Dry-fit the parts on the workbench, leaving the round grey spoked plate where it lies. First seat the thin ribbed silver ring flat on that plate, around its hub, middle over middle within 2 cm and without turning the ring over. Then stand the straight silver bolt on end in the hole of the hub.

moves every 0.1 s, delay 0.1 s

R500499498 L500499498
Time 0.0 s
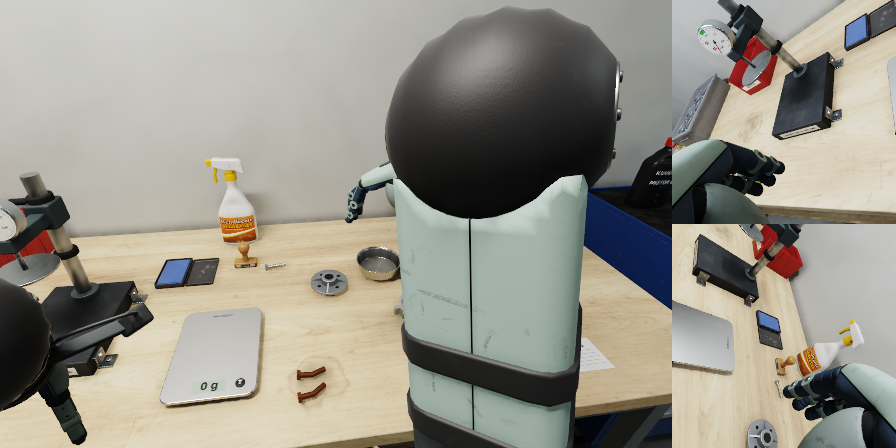C531 R516565357500600500421500561081t513490603i518589604m503589605r489590602e516510286 L426585303500600501579500438081t513510603i518411604m503411605r489410602e438521222

R500502498 L500502498
R500508498e500509501 L500509498e500510501
R500517498e500518501 L500517499e500519501
R500523499e499523502 L500524499e500524502
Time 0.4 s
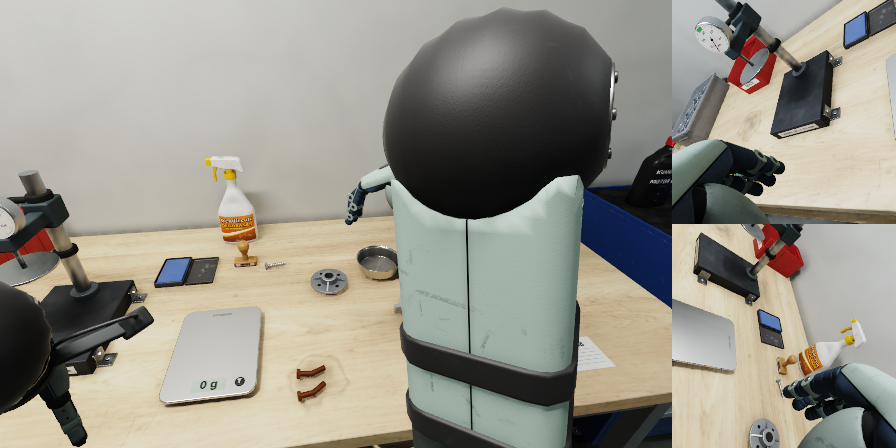C531 R516566357500600500421500561081t513490603i518589604m503589605r489590602e515509286 L426586303500600500579500438081t513510603i518411604m503411605r489410602e438520223

R500525499e498522502 L501525499e499523502
R501523498e499521502 L501523498e499522501
R501520498e500521501 L500520498e500521501
R500518498e500521501 L500519498e500521500
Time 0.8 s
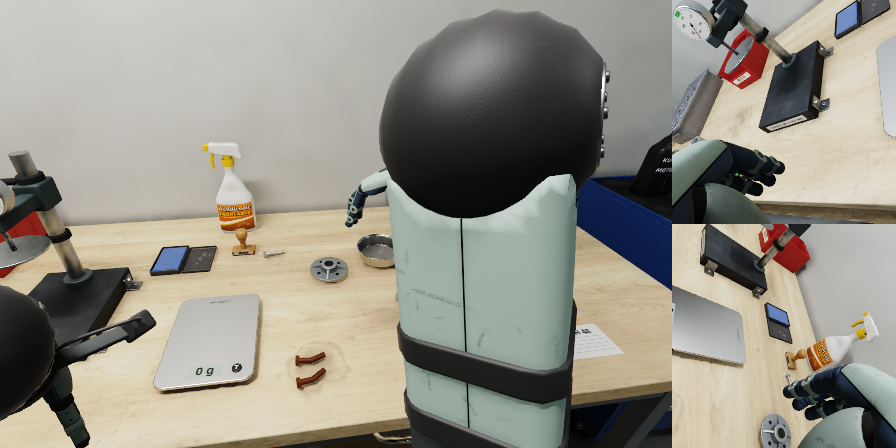C531 R516567357500600500421501561081t513490603i518589604m503589605r489590602e515509286 L427587303500600500579500438081t513510603i518411604m503411605r489410602e437521223

R500515498e502521500 L500515498e501520500
R500507498e502514499 L500507498e502514499
hold
hold
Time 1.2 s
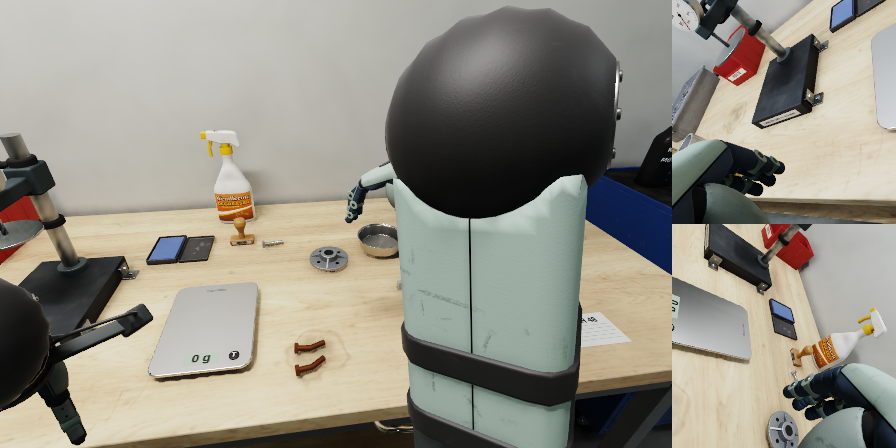C531 R516565357500600500421500561081t513490603i518589604m503589605r489590602e516510286 L426585303500600500579500438081t513510603i518411604m503411605r489410602e438521222

hold
hold
R500500499
Rt500498500i500503499m500501500 L501500499
Rt500492496i500510495m500506497r500503499
